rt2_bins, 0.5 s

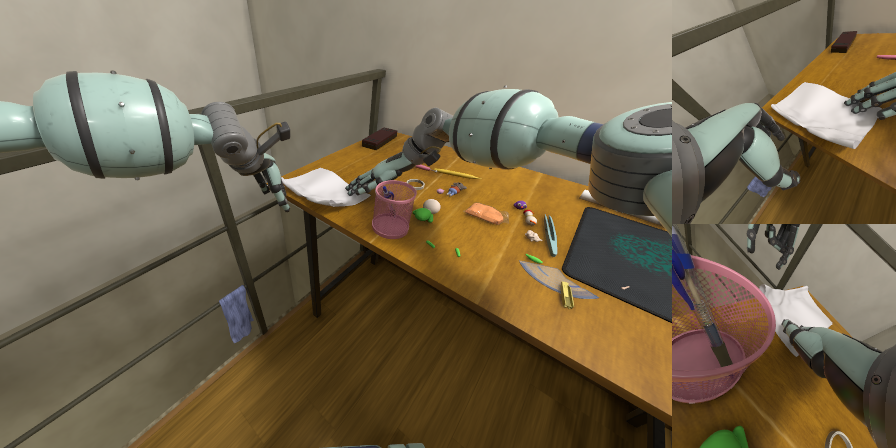R 695 -155 738, -3 -8 -100, 44 89 -8, 28, tips 55 104 74, 26 139 102, 4 154 101, -17 141 102. L 643 92 791, -3 -32 -95, -97 -21 10, 36, tips 15 -12 125, 15 -83 126, 6 -44 75, -10 -40 66. Camera 132 -4 1124, 78 -3 -63, -4 -100 0

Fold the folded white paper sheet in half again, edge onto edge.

0 128 128 128 128 128 128 183 128 128 128 128 128 128 128 128 128 128 128 128 142 136 128 87 146 180 167 128 128 128 128 128 128 128 128 128 128 127 128
